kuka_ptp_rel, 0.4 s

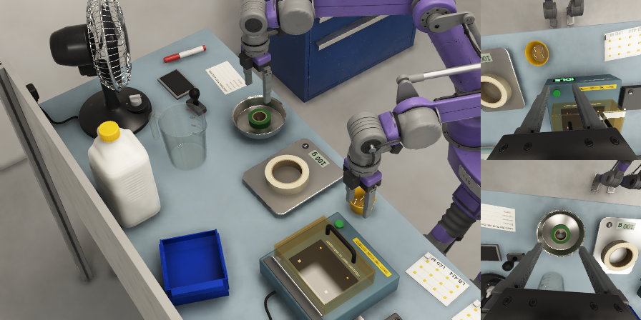R joints 35 22 83 6 83 -36, 431 -490 137, 0 0 -100, 0 100 0, 75. L joints -26 18 85 -4 82 26, 456 -49 127, 0 0 -100, -1 100 0, 46. Torso joints 259. Camera 1130 616 1383, -32 -57 -76, -83 55 -6

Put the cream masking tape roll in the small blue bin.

R: PTP_REL {A1 0.26, A2 -1.13, A3 2.53, A4 -1.23, A5 1.08, A6 -0.12}
L: PTP_REL {A1 -0.24, A2 -1.13, A3 2.77, A4 0.70, A5 1.13, A6 0.13}
SET_torso({t1 36.7})
